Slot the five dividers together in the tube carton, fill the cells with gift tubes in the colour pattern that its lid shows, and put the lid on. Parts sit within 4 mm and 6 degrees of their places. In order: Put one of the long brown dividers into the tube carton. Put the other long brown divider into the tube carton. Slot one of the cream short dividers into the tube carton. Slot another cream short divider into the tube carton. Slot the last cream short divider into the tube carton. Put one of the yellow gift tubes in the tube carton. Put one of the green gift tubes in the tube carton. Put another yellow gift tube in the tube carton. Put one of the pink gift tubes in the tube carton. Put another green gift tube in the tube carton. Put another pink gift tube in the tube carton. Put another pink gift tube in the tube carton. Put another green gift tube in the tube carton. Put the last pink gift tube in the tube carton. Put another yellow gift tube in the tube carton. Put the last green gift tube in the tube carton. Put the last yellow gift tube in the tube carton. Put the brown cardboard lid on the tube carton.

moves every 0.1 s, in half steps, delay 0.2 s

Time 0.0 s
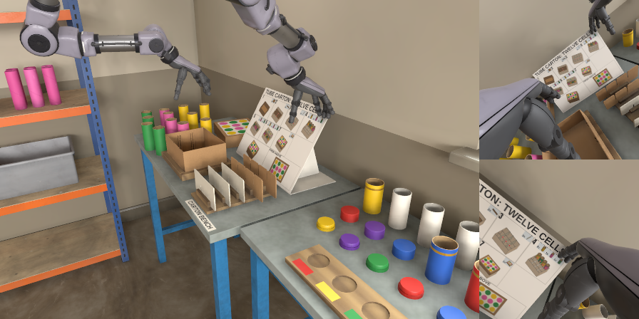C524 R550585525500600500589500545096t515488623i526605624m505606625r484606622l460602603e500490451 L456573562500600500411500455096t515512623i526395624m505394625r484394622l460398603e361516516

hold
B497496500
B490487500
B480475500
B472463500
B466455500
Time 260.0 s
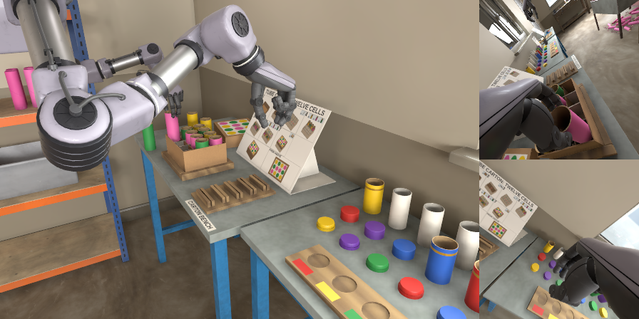C524 R514561441500600501589499545021t515529624i522565625m505565625r489540566l473537560e439541374 L428600600501600500437501578044t515483624i523424625m505425625r488457556l472460551e345554580

L504550499
L504562499
L502566499
L501560498
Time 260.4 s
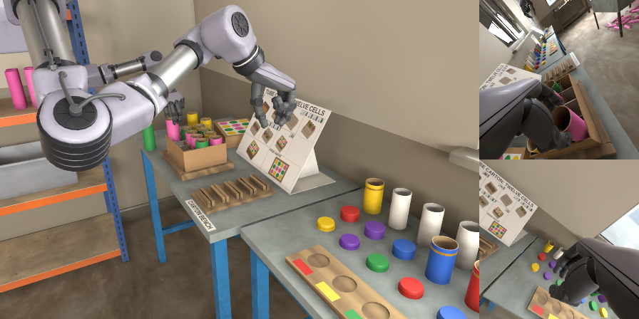C524 R514561441500600501589500545021t515529624i522565625m505565625r489540566l473537560e439541374 L428608600501600500437501578044t515483624i523424625m505425625r488457556l472460551e348556577

L500542500
L500520500
L500504500
hold
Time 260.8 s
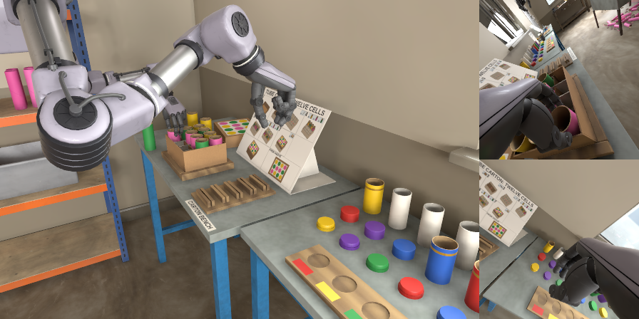C524 R514561441500600501589499545021t515529624i522565625m505565625r489540566l473537560e439541374 L428619600501600500437501578044t515483624i523424625m505425625r488457556l472460551e352559572

Lt500488499
Lt500494500i500503500m500503500
Lt501500500i500500501m500501500
L500502500t501500500i500499500m500499500
Lt500501500
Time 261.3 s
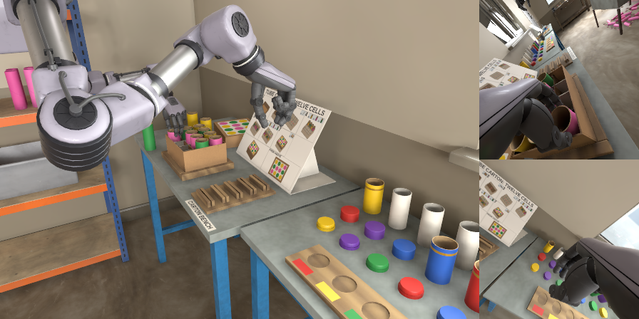C524 R514561441500600501589499545021t515529624i522565625m505565625r489540566l473537560e439541374 L428619600501600500437501578045t515484624i523423626m505424626r488457556l472460551e352560572

Li500499500m500499500
Lt500501500i500498500m500498500
Lt500504500i500496500m500495500
Lm500496500
Lm500496500r500501502l500501502
Lt500501500r500501505l500501504
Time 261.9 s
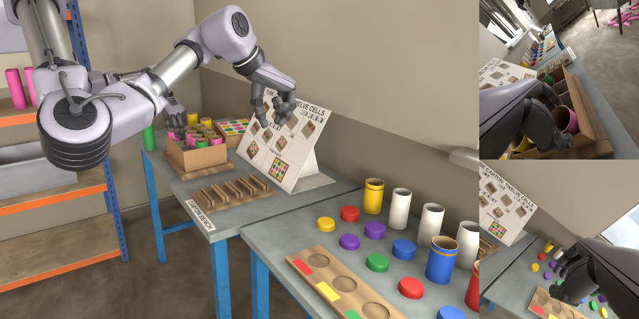C524 R514561441500600501589500545021t515529624i522565625m505565625r489540566l473537560e439541374 L428619600501600500437501578050t515486624i523420626m505421626r488457556l472460551e352560572

L500490500m500499500r500503506l501502506
L500472500r500502506l500502505
L502462513r500501505l500501504
L505468533t500499500r500500504l500500503
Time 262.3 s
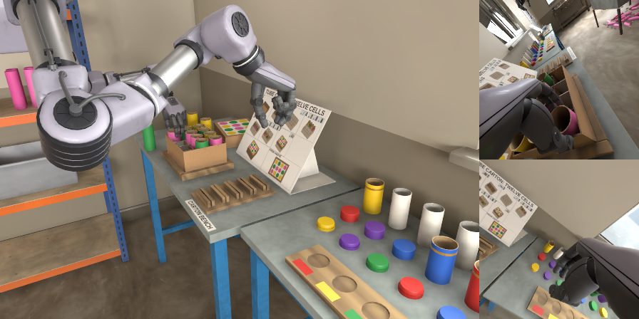C524 R514561441500600501589500545021t515529624i522565625m505565625r489540566l473537560e439541374 L428619600501600500437501578056t515489624i524418625m505418626r488459560l473462555e352560572

L509478548500494500500t500503500i500496500m500497500
L509488553500480500500t500505500i501495500m500495500
L509494555500464500500
L510496559500452500500
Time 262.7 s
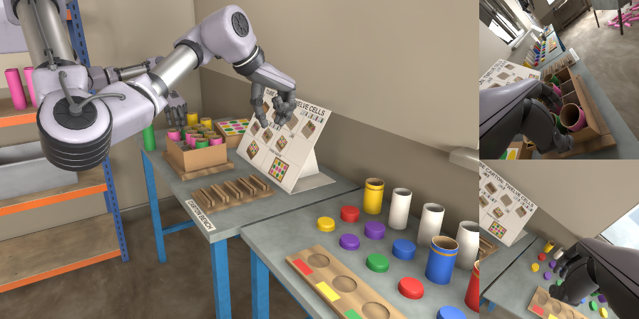C524 R514561441500600501589499545021t515529624i522565625m505565625r489540566l473537560e439541374 L429612605501600500436501577056t515489624i524418626m505417626r489460565l473462559e353557577

L511496568500444500500i500499500
L513498575500442500500
L514498581500440500500
L516498586500442500500
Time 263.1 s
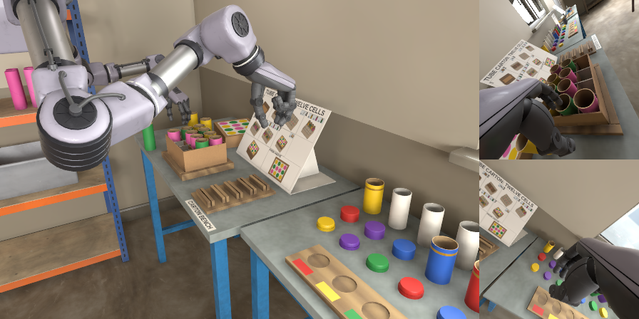C524 R514561441500600501589499545021t515529624i522565625m505565625r489540566l473537560e439541374 L431611617501600500416500554065t515493624i524413625m505413626r489460566l473462559e352554581

L516500586502442501500
L516500582502442501500
L512502572502442501500
L512502566502442501500
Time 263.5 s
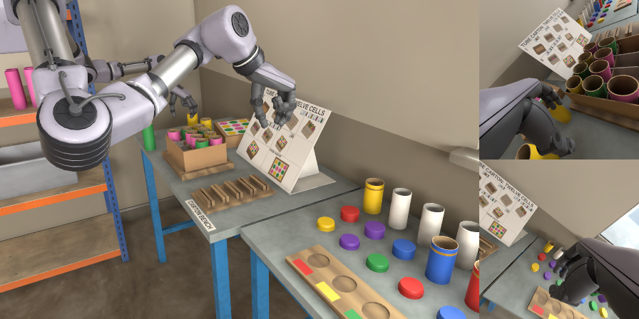C524 R514561441500600501589499545021t515529624i522565625m505565625r489540566l473537560e439541374 L434611635500600499401500515066t515494624i524413625m505413626r489460566l473462559e355552584

L512502560502440501500
L511502555502442501500
L512504560502454501500
L513508569502476501500
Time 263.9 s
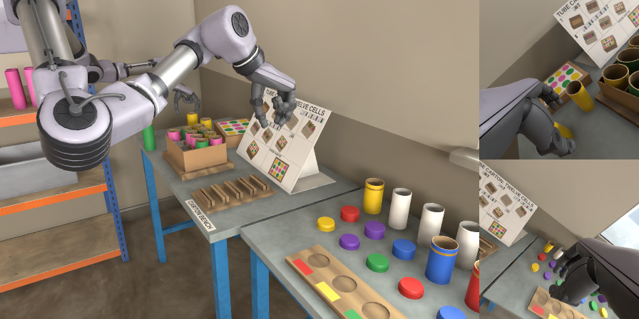C524 R514561441500600501589499545021t515529624i522565625m505565625r489540566l473537560e439541374 L437611649500600499403499475066t515494624i524413625m505413626r489460566l473462559e360551584

L512508564
L508508544
L503508520
L503506505
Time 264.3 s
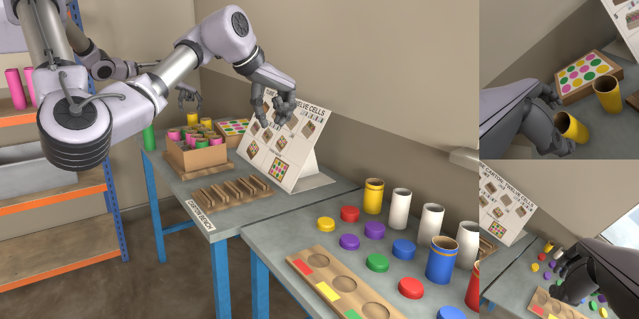C524 R515561441500600501589499545021t515529624i522565625m505565625r489540566l473537560e439541374 L439612662500600499411499455066t515494624i524413625m505413626r489460566l473462559e372547587

hold
hold
L498500499
hold
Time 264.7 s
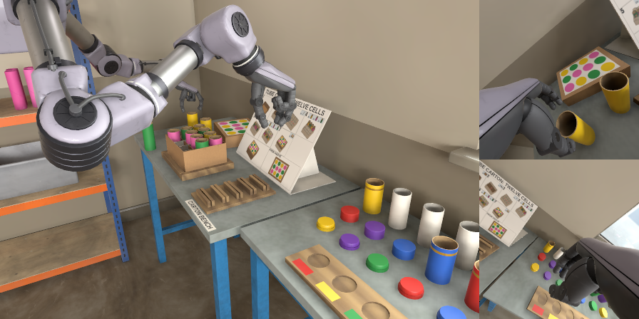C524 R514561441500600501589499545021t515529624i522565625m505565625r489540566l473537560e439541374 L440614664500600500411500455066t515494624i524413625m505413626r489460566l473462559e376545589

hold
L500514500
L499526502t500498500i500501500m500502500
L500530500t500494500i500505500m500505500
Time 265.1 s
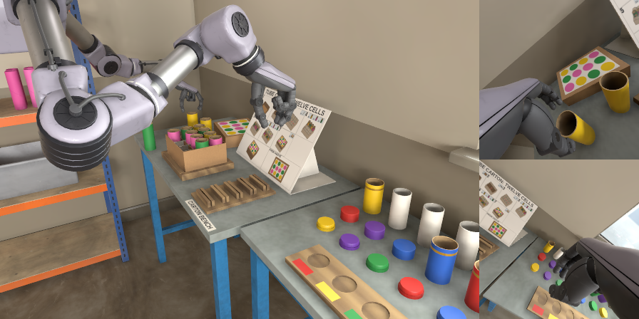C524 R514561441500600501589500545021t515529624i522565625m505565625r489540566l473537560e439541374 L439614664500600500411500455066t515494624i524413625m505413626r489460566l473462559e376545589

L499524502t500491500i499508500m500509500
L500518500t500489500i499510500m500510500
L500510500t500489500i499511500m500511500
Lt500491500i500505500m500506500
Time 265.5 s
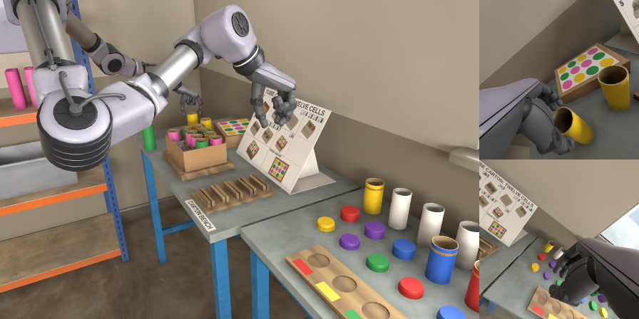C524 R514561441500600501589499545021t515529624i522565625m505565625r489540566l473537560e439541374 L439619664500600500411499455056t515489624i524418626m505418626r489460566l473462559e379544589

Lt500500499i500501500m500501499
Lt500495499i500502499m500502498r500500499l500500499
Lt501491499i500505499m500505498r500500497l500500497
Lt501488499
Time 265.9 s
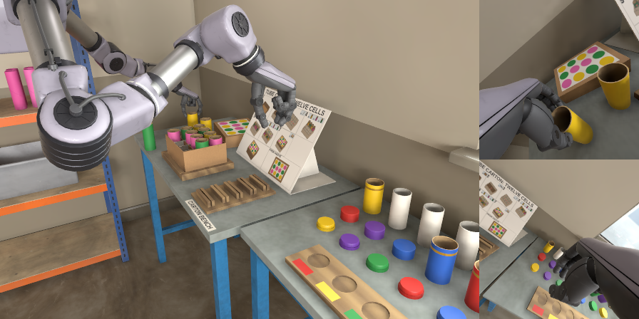C524 R514561441500600501589499545021t515529624i522565625m505565625r489540566l473537560e439541374 L439620664500600500411500455045t515484625i523423626m505424626r489460566l473462559e381543589

Li500506499m500506499r500500497
Lt501488498i499507499r500500497l500500498
Ll500500498
Lm500506499r500500497l500500498
